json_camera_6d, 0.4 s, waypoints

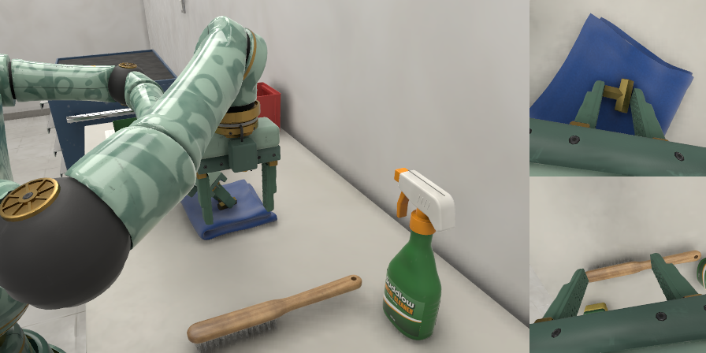R -37 44 587, 2 89 45, 94 -18 30, 79. L -87 44 865, 45 55 71, 67 33 -67, 34. Camera 1351, -3 -89 -46
{"right": {"position": [-0.037, 0.044, 0.587], "rotation": [-0.353, -0.417, 0.838, 0.935, -0.181, 0.304], "gripper": 0.079}, "left": {"position": [-0.087, 0.044, 0.865], "rotation": [0.598, -0.771, 0.217, 0.665, 0.327, -0.671], "gripper": 0.034}}

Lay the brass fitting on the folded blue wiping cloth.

{"right": {"position": [-0.037, 0.044, 0.587], "rotation": [-0.353, -0.418, 0.837, 0.935, -0.181, 0.304], "gripper": 0.079}, "left": {"position": [-0.088, 0.042, 0.864], "rotation": [0.596, -0.775, 0.211, 0.665, 0.329, -0.670], "gripper": 0.056}}
